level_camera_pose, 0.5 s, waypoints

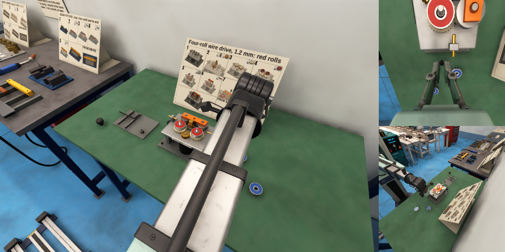R 96 450 339, -15 98 10, 52 0 86, 9. Base. Camera 546, -2 72 69, 100 2 0
R524612335485598510552500586009 B500500500

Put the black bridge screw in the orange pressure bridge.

R517595345497600502498498600008
